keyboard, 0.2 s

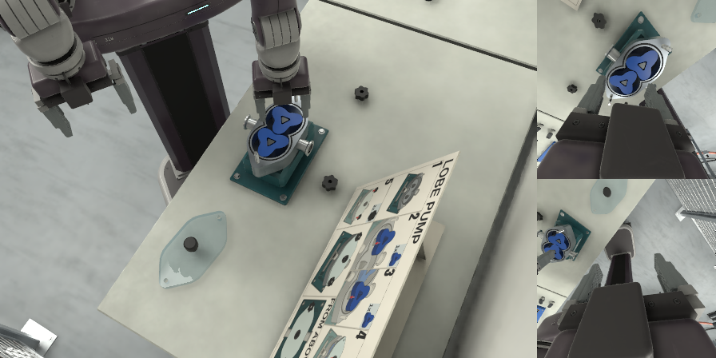R -316 611 448, 0 100 0, -93 0 -38, 94. L -31 772 554, 0 100 -1, -100 0 -5, 71. Base. Camera 943, -7 88 47, 100 8 0

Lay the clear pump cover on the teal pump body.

L> d21 r1 w17 q7 x4
